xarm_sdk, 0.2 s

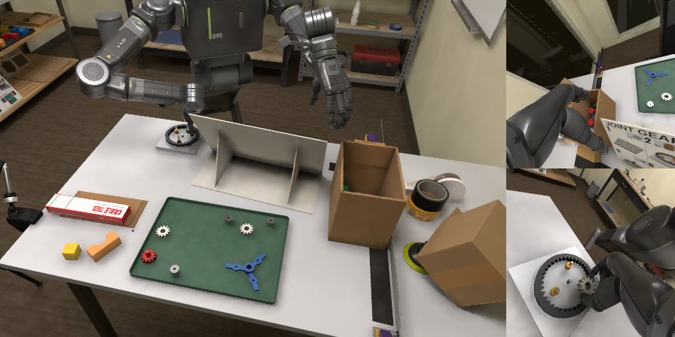R 159 -189 54, 0 0 -100, -99 10 0, 20, tips 15 22 124, 15 69 125, 7 45 62, -10 42 56, -22 42 51. L 622 83 351, 0 0 -100, -100 0 0, 96, tips 15 12 123, 21 -106 124, 4 -106 125, -13 -107 122, -28 -104 102. Base. Camera 1291 -379 871, -69 28 -67, 36 93 2
right.set_servo_cartesian([159.3, -188.7, 54.3, -180.0, -0.1, -95.9])
right.set_gripper_position(180)
right.move_thumb(15.2, 21.7, 124.2)
right.move_index(15.3, 69.2, 125.3)
right.move_middle(6.6, 44.9, 62.3)
right.move_ring(-10.2, 41.8, 56.3)
right.move_little(-22.1, 41.7, 51.2)
left.set_servo_cartesian([621.5, 83.4, 350.8, 179.8, -0.1, -89.9])
left.set_gripper_position(850)
left.move_thumb(15.0, 12.0, 123.1)
left.move_index(21.1, -105.7, 124.2)
left.move_middle(4.0, -106.2, 125.3)
left.move_ring(-12.6, -106.9, 121.5)
left.move_little(-28.1, -104.4, 102.2)
base.move(0.0, 0.0, 0.0)

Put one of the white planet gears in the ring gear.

right.set_servo_cartesian([185.2, -213.7, 83.2, -179.9, 0.0, -110.1])
right.set_gripper_position(266)
right.move_thumb(15.2, 16.2, 124.2)
right.move_index(15.4, 76.2, 125.3)
right.move_middle(6.6, 43.9, 68.3)
right.move_ring(-10.2, 40.3, 60.9)
right.move_little(-22.1, 41.1, 54.8)
left.set_servo_cartesian([621.4, 83.5, 350.9, 179.9, -0.1, -89.9])
base.move(0.0, -0.1, 0.0)
